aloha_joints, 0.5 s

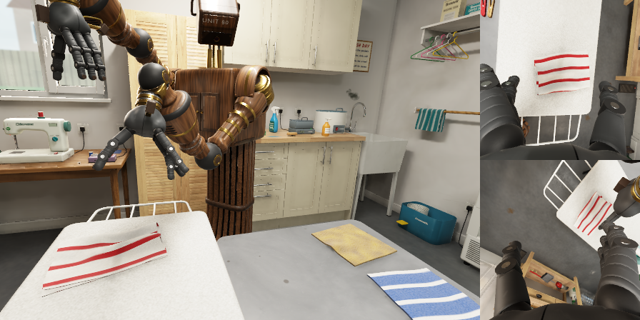R joints 111 -21 3 8 -112 -67, 677 13 1267, 0 0 -100, 0 100 0, 126, tips 0 -75 145, 23 74 147, 0 74 147, -23 74 147. L joints 43 -11 98 -26 -111 129, 681 220 1062, 47 22 -86, 70 -68 21, 126, tips 0 76 145, 23 -101 131, 0 -74 146, -23 -101 131. Torso joints 738. Camera 1039 666 1220, -86 -45 -24, -47 88 3
[0.750, -0.199, 1.715, -0.447, -1.943, 2.253, 1.00, 0.000, 0.076, 0.145, 0.023, -0.101, 0.131, 0.000, -0.074, 0.146, -0.023, -0.101, 0.131, 1.939, -0.364, 0.044, 0.139, -1.957, -1.174, 1.00, 0.000, -0.075, 0.145, 0.023, 0.074, 0.147, 0.000, 0.074, 0.147, -0.023, 0.074, 0.147, 0.738]

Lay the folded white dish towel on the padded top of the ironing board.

done
